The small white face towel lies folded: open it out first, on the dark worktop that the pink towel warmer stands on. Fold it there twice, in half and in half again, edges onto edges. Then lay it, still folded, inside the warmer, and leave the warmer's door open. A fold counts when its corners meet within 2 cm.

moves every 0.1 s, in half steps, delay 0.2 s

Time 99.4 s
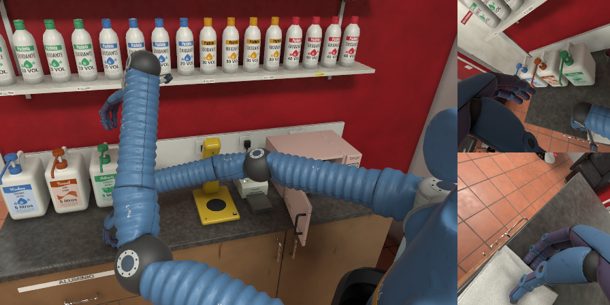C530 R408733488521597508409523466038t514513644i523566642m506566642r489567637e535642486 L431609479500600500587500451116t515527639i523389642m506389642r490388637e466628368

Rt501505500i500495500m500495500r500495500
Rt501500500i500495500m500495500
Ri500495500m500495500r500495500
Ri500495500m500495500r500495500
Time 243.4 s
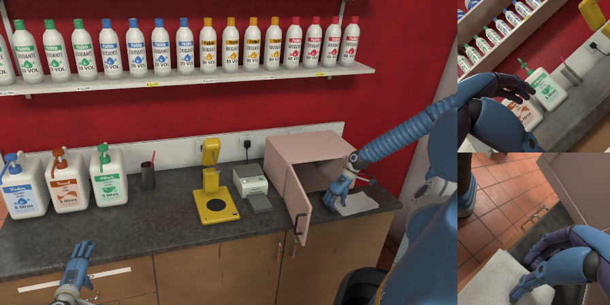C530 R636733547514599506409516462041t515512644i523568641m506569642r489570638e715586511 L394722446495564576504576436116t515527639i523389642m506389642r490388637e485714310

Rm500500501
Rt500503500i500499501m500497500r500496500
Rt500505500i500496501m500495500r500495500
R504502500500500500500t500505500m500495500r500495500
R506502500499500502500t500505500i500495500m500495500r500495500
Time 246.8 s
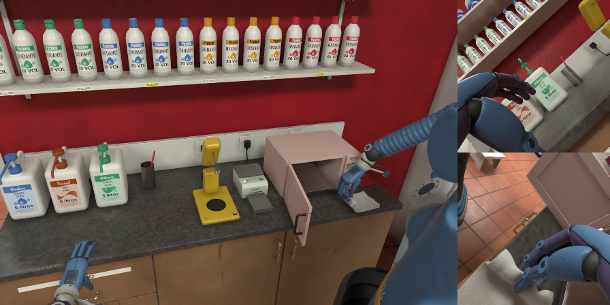C530 R648723553501600501407502463005t515526644i523546643m506547643r489542638e727584500 L393721445495565576504576436116t515527639i523389642m506389642r490388637e485714310

hold
hold
hold
R506492500499500502500
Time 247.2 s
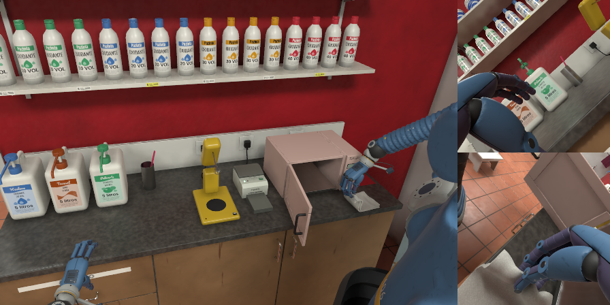C530 R649721554500600500407500464005t515526644i523546643m506547643r489542638e728584499 L394722446495565576504576436116t515527639i523389642m506389642r490388637e485714310

R514486501
R526478506499500502500e513504490
R533472509499500504500
R538474513498500506500
R542486512498500506500
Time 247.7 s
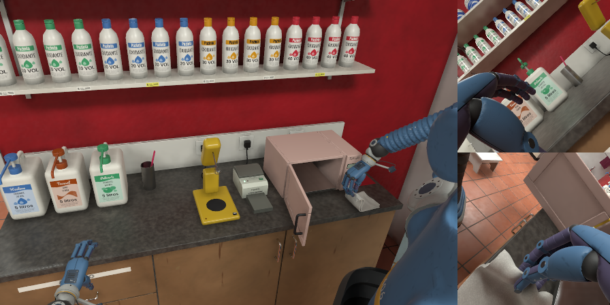C530 R653718555499600500407499464005t515526644i523546643m506547643r489542638e731583496 L394722446495565576504576436116t515527639i523389642m506389642r490388637e485714310

R540500513498500506500
R538514513498500506500
R534520511498500506500
R531520508498500506500
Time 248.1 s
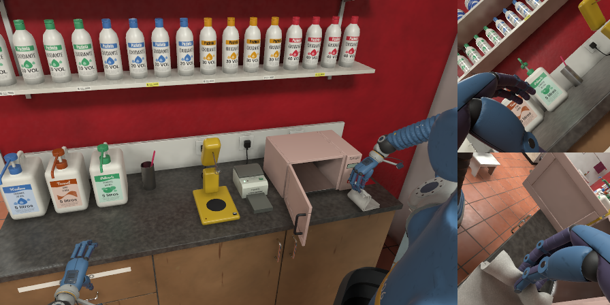C530 R661717558495600498407494464005t515527644i523546643m506547643r489542638e733585494 L394722446495565576504576436116t515527639i523389642m506389642r490388637e485714311

R522514504
R514508503499500502500
R506502500
hold
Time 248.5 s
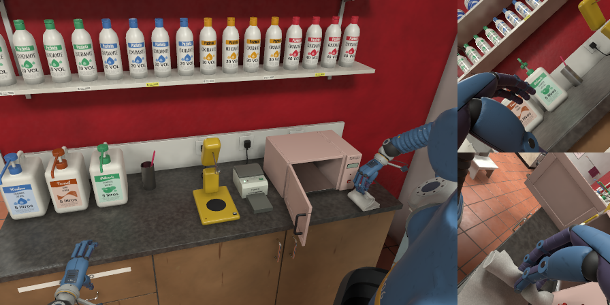C530 R666721560491600496407491464005t515527644i523546643m506547643r489542638e734589495 L394721446495565576504576436116t515527639i523389642m506389642r490388637e485714311

hold
R505498498
R511504498
R519512501501500503500
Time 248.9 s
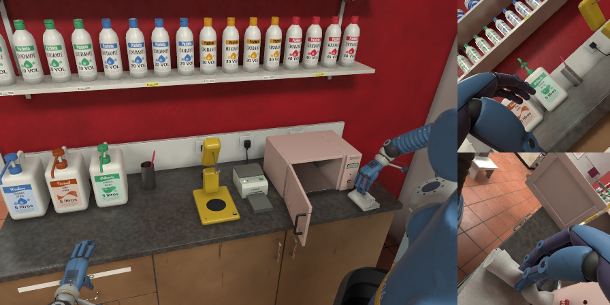C530 R667722560491600496407490464005t515527644i523546643m506547643r489542638e734589495 L394722446495565576504576436116t515527639i523389642m506389642r490388637e485714311

R523520501
R521520502499500504500
R516518502499500504500e501528509 L501496498
R510512502499500504500
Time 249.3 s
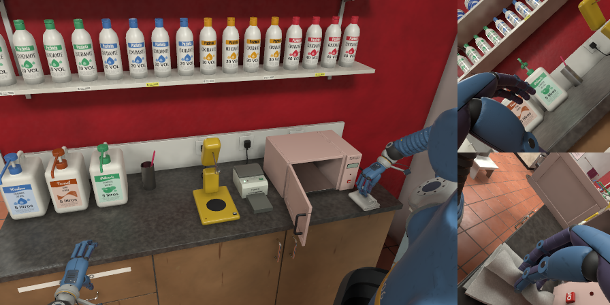C530 R671726561489599496408488464005t515527644i523546643m506547643r489542638e734592496 L394721446495565576504576436116t515527639i523389642m506389642r490388637e485714310

R507508498
hold
hold
hold
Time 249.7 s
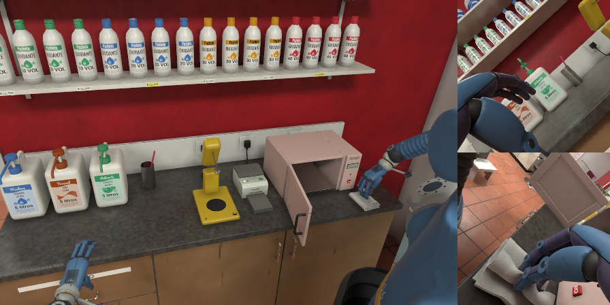C530 R672728562487599495408486464005t515527644i523546643m506547643r489542638e735595496 L394721446495565576504576436116t515527639i523389642m506389642r490388637e485714310

Rt501510500i499496497m499498498r500503500
Rt500499500i500508499m500509499r500514501
Rt500488500i500518500m500521500r500528502
Rt500483500i500520500m500517499r501521500
Rt500484499i500519500m500517499r501511498
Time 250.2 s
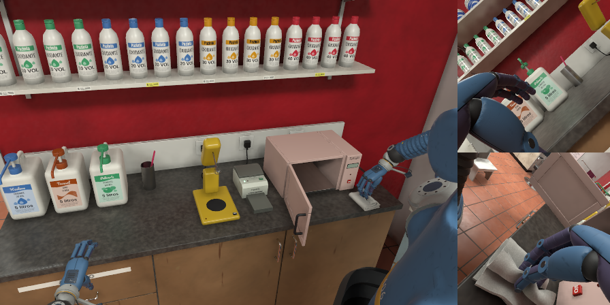C530 R672728562488599495408487464015t515525645i523553642m506556642r489555639e735595496 L394721446495565576504576436116t515527639i523389642m506389642r490388637e485714311

Rt500493500m500508500r500507498
Ri500505500m500505500
hold
hold
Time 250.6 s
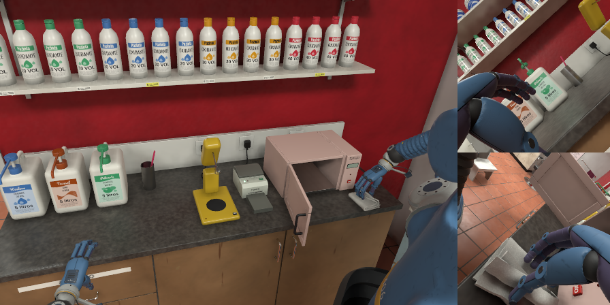C530 R672728562488599495408487464046t514510644i523572642m506572642r490569637e735595496 L394721446495565576504576436116t515527639i523389642m506389642r490388637e485714311

R503494497t500500499
hold
R503494499
R504492500
R508490501501500498500t500499500
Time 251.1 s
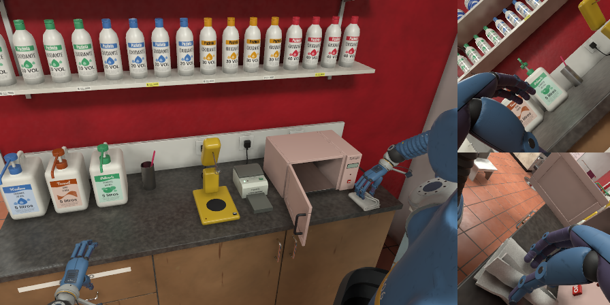C530 R673728562488599495408487464046t515511644i523572642m506572642r489572637e735594496 L394721446495565576504576436116t515527639i523389642m506389642r490388637e485714310

R513488501501500496500
R514486501502500494500
R516484504502500494500
R514484503502500494500
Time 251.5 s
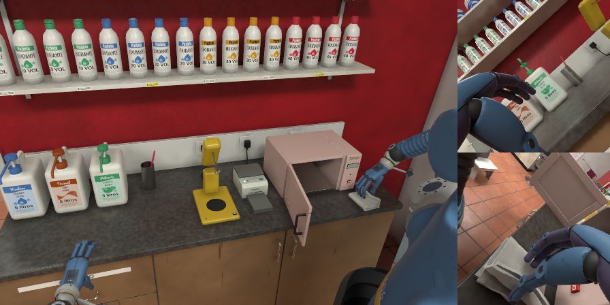C530 R675727562489599496408488464046t515511644i523572642m506572642r489572637e735593495 L394721446495565576504576436116t515527639i523389642m506389642r490388637e485714311

R512488502502500494500
R509490499
R507492498
hold
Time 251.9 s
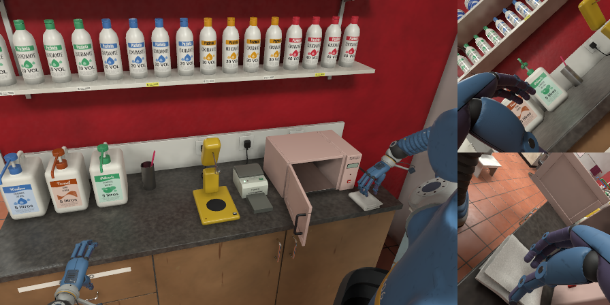C530 R677725564493600497407493464046t515510644i523572642m506572642r489572637e735590495 L394721446495565576504576436116t515527639i523389642m506389642r490388637e485714310

hold
hold
R501498498501500498500
R503502499501500496500
R503508497505500493500
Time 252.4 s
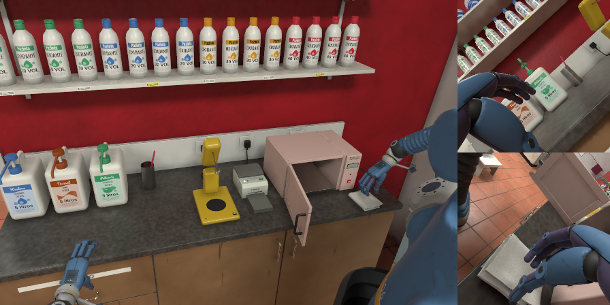C530 R678724564493600497407493464046t515510644i523572642m506572642r489572637e735590495 L394721446495565576504576436116t515527639i523389642m506389642r490388637e485714311

R505512498505500493500
R505512498503500493500
R503512499502500494500
R501510496501500496500
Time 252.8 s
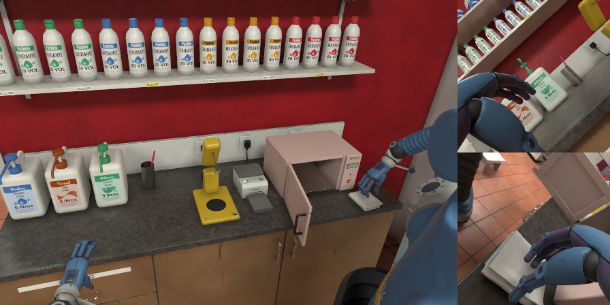C530 R679727564498600499407498463046t515510644i523572642m506572642r489572637e733590496 L394721446495565576504576436116t515527639i523389642m506389642r490388637e485714311

R501508496
R501504498
R501502498
hold
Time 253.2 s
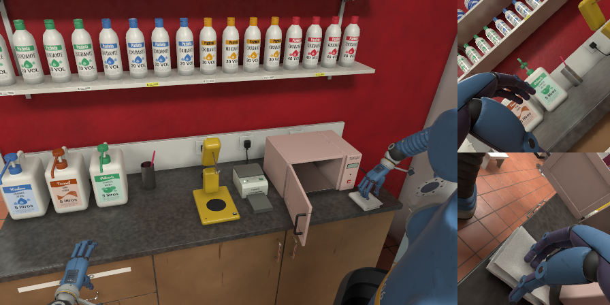C530 R679730564500600500407500463046t515510644i523572642m506572642r489572637e733590497 L394721446495565576504576436116t515527639i523389642m506389642r490388637e485714310

hold
hold
R499496497t500504500i500497500m500497500r500496500
Rt500505500i500495500m500495500r500495500
Rt500505500r500495500
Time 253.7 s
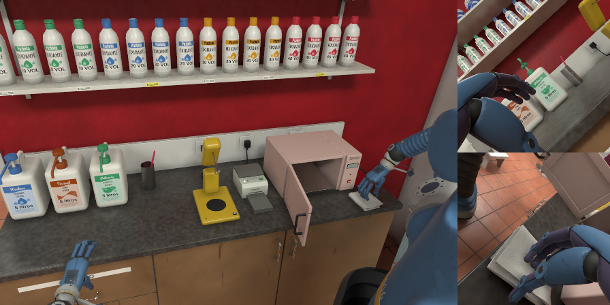C530 R679730564500600500407500463045t515511644i523571642m506572642r489572637e732590497 L394721446495565576504576436116t515527639i523389642m506389642r490388637e485714310

Rt500505500i500495500m500495500r500495500
Rt500505500i500495500m500495500r500495500
Rt500505500i500495500m500495500r500495500
Rt500505500i500495500m500495500r500495500
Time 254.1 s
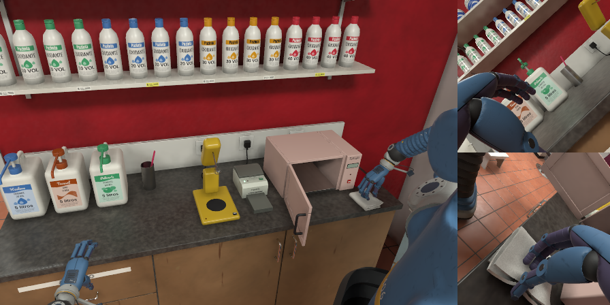C530 R679730564500600500407500463032t515519644i523565642m506565642r489565637e732590497 L394721446495565576504576436116t515527639i523389642m506389642r490388637e485714310

Rt500505500i500495500m500495500r500495500
Rt500505500i500495500m500495500r500495500
Rt500505500i500495500m500495500r500495500
Rt500505500i500495500m500495500r500495500
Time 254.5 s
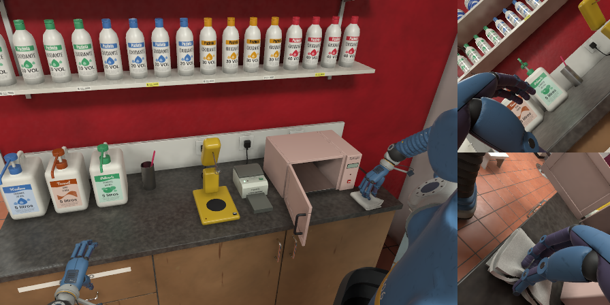C530 R679730564500600500407500463020t515524644i523559642m506559642r490558637e732590497 L394721446495565576504576436116t515527639i523389642m506389642r490388637e485714311

Rt500505500i500494500m500495500r500495500
Ri500494500m500495500r500495500
Rt500504500i500494500m500494500r500495500
Ri500493499m500494499r500495500
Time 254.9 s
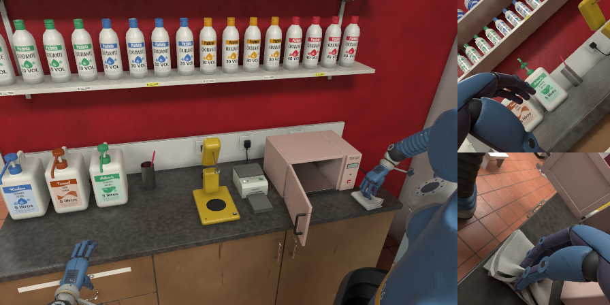C530 R679730564500600500407500463012t515528644i523555643m506555642r490553638e732590497 L394721446495565576504576436116t515527639i523389642m506389642r490388637e485714311

Ri500493499m500494499r500495500
Rt500499500i499492499m500493499r500495500
Ri499492499r500495500
Ri499492499m500493499r500496500
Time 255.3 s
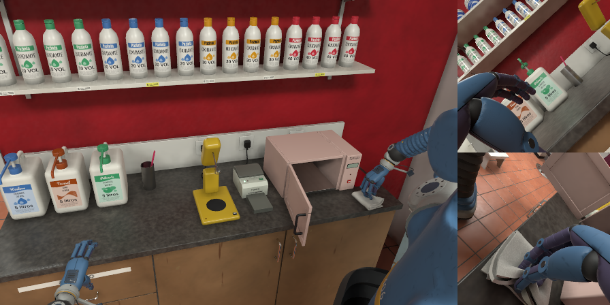C530 R679730564500600500407500463008t514526644i524549643m506550643r489546638e732590497 L394721446495565576504576436116t515527639i523389642m506389642r490388637e485714310

Rt500501500m500493499
Rt501505500i498496497m499498498
Rt501511500i498495496m499497497
Rt501515500i497493496m499497497
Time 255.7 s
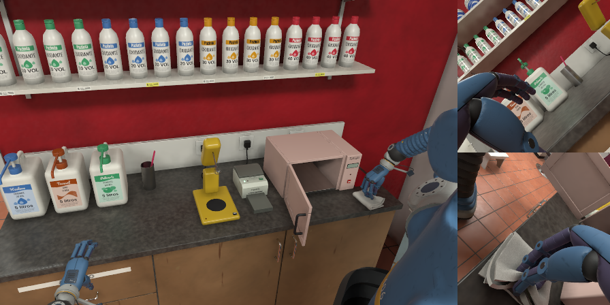C530 R679730564500600500407500463008t514522644i524544643m507545643r489542638e732590497 L394721446495565576504576436116t515527639i523389642m506389642r490388637e485714311

hold
Ri498493497
R497496497
hold
R498496495
R498496495
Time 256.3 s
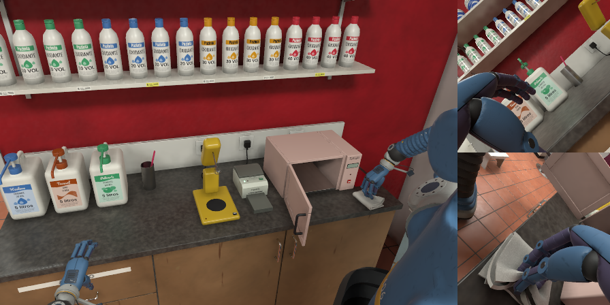C530 R679730564500600500407500463006t514524644i524544643m506546642r489542638e732590497 L394721446495565576504576436116t515527639i523389642m506389642r490388637e485714311

R497496497
R497496497
R498496495
R498496495
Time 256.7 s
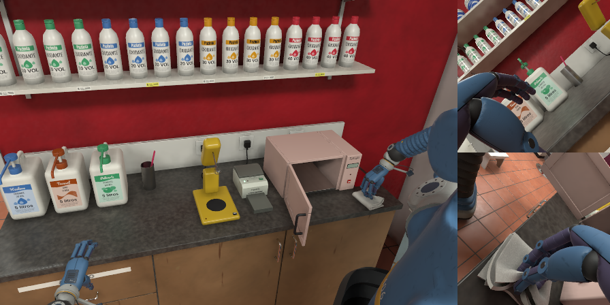C530 R678730564500600500407500463006t514524644i524544643m506546642r489542638e732590498 L394721446495565576504576436116t515527639i523389642m506389642r490388637e485714311

R497496497
R497496497
R495496496
hold
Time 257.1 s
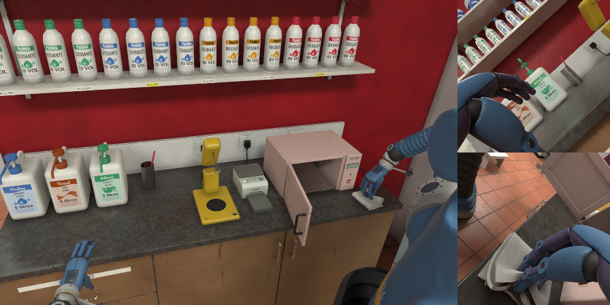C530 R678730564500600500407500464006t514525644i524544643m506546642r489542638e732590498 L394721446495565576504576436116t515527639i523389642m506389642r490388637e485714311

R498496495
R498496495
R497496497
R497496497
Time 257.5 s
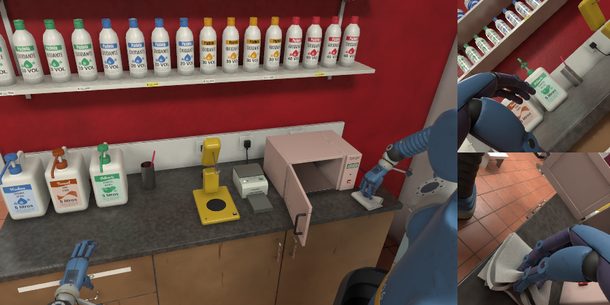C530 R677730563500600500407500463006t514525644i524544643m506546642r489542638e732590498 L394721446495565576504576436116t515527639i523389642m506389642r490388637e485714311

R497496497
R497494497
R497494497
hold
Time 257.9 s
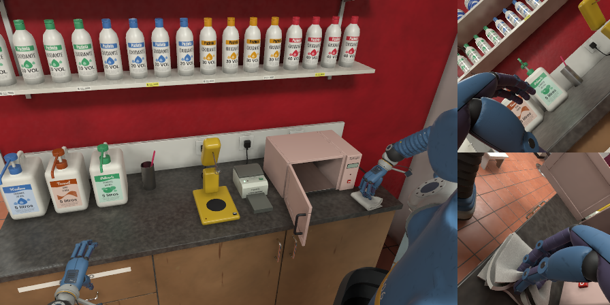C530 R676730563500600500407500463006t514525644i524544643m506546642r489542638e732590498 L394721446495565576504576436116t515527639i523389642m506389642r490388637e485714310

R499496497
R499496497
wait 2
R498492495
R494484493e503504499
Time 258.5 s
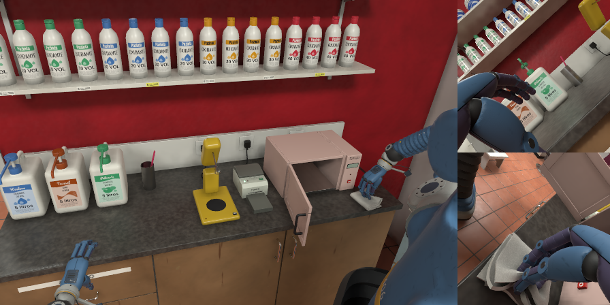C530 R676730563500600500407500463006t514525644i524544643m506546642r489542638e732590498 L394721446495565576504576436116t515527639i523389642m506389642r490388637e485714310

R486474492
R482468491
R481464488
R482464491
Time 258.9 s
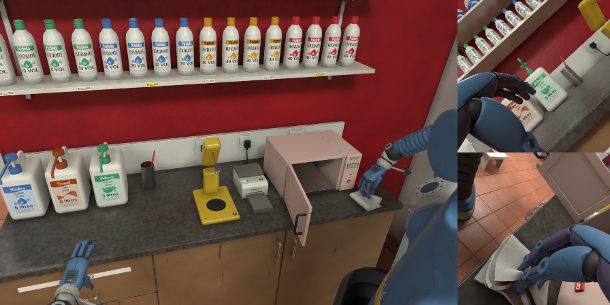C530 R674727562500600500407500463006t514525644i524544643m506546642r489542638e733589496 L394721446495565576504576436116t515527639i523389642m506389642r490388637e485714310

R484472492
R490482494
R496490494
hold
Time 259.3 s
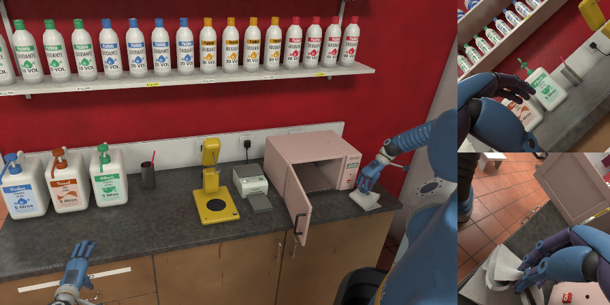C530 R670721561500600500407500463006t514525644i524544643m506546642r489542638e733584495 L393722446495565576504576436116t515527639i523389642m506389642r490388637e485714311

hold
R503498499t501512500
R504502500t501505500i499502499m500504499r500508501
R505508498t501493500i501517500m500515500r500517501
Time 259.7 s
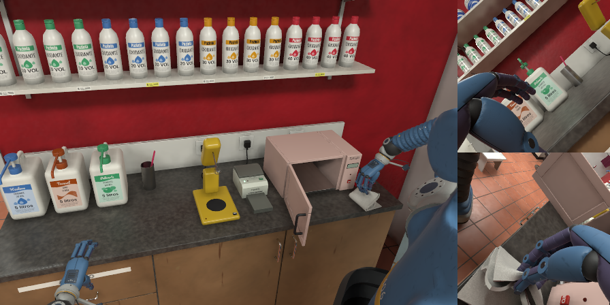C530 R670721560500600500407500463006t514525644i524544643m506546642r489542638e733584494 L394721446495565576504576436116t515527639i523389642m506389642r490388637e485714311

R507512498t501485500i500522500m500520500r500529500
R506510500t500482499i500525499m500523500
R504504500t500489499i499516500m500515500r500513499
R503500499i499508500r500506499
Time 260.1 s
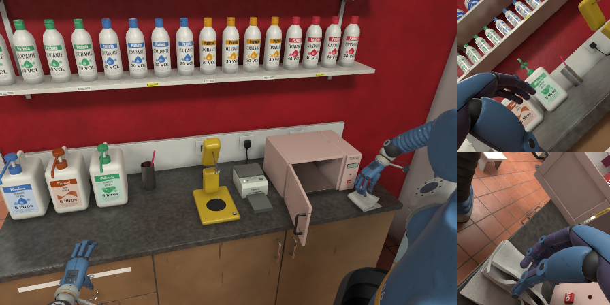C530 R671723561500600500407500463039t515512644i524566642m506566642r489569638e732586495 L394721446495565576504576436116t515527639i523389642m506389642r490388637e485714310

hold
R503496497
hold
hold
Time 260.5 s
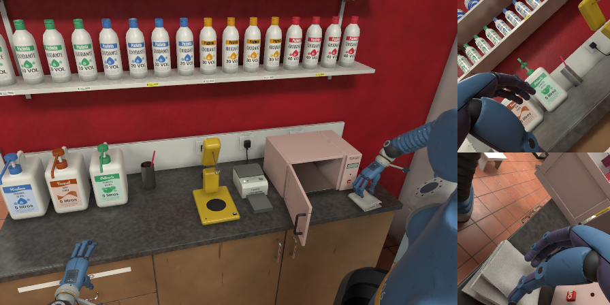C530 R671724561500600500407500463050t515509644i523574642m506574642r489574637e732586496 L394721446495565576504576436116t515527639i523389642m506389642r490388637e485714310

R503496499
R506496500
R512494502499500502500
R516492504
R518492503499500502500
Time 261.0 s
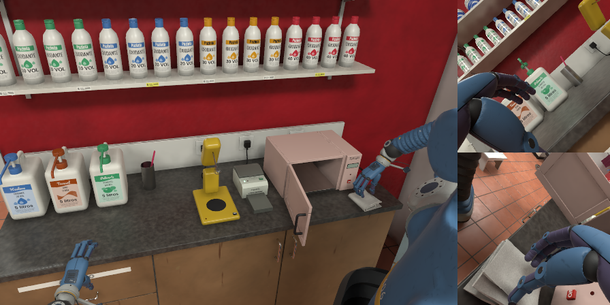C530 R672724561500600500407500463050t515509644i523574642m506574642r489575637e733586495 L394722446495565576504576436116t515527639i523389642m506389642r490388637e485714311

R520494504499500502500
R522494504499500502500e507514498
R519492505499500502500
R517492505499500502500
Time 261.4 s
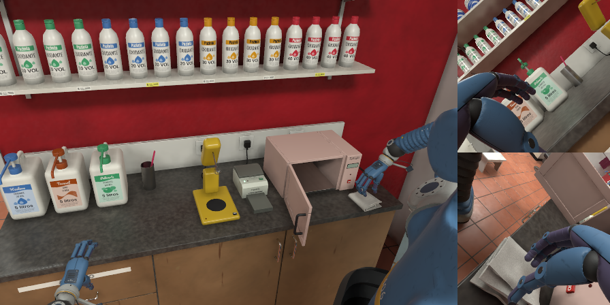C530 R676723563498600499407498463050t515509644i523574642m506574642r489575637e734587494 L394721446495565576504576436116t515527639i523389642m506389642r490388637e485714311

R514494501499500502500
R511494500
hold
hold
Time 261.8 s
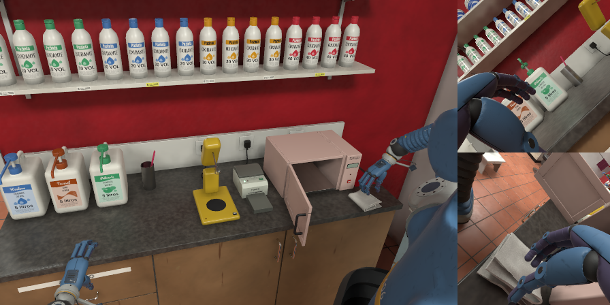C530 R679723564497600498407497463050t515509644i523574642m506574642r489575637e735588494 L394721446495565576504576436116t515527639i523389642m506389642r490388637e485714311

hold
R499494497501506498500t500496500i500503500m500503500r500503500
R498490495501514496500t500495499i500505500m500505500r500505500
R497486490500524494500
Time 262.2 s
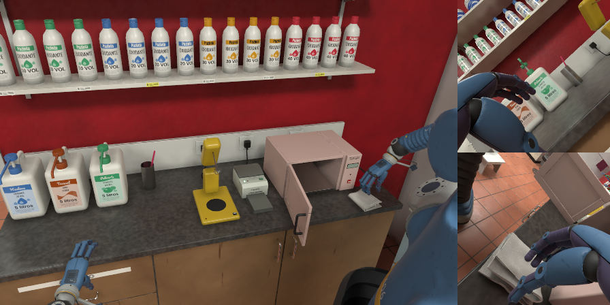C530 R679722564497600498407497464050t515509644i523574642m506574642r489575637e735588494 L394721446495565576504576436116t515527639i523389642m506389642r490388637e485714311

R498484489501532492500
R498482489502536490500
R497480490502538490500
R495480490502538490500
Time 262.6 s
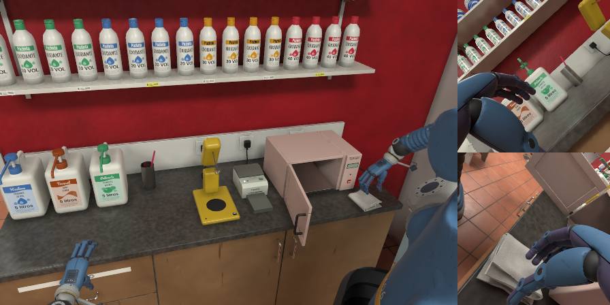C530 R679721563501600499402501479059t515505643i523579642m506579642r489579637e735583491 L394721446495565576504576436116t515527639i523389642m506389642r490388637e485714311

R496484488500538489500
R495484490500538489500e482462497
R495486490502538490500e476462501
R495488490500538494500e474464505
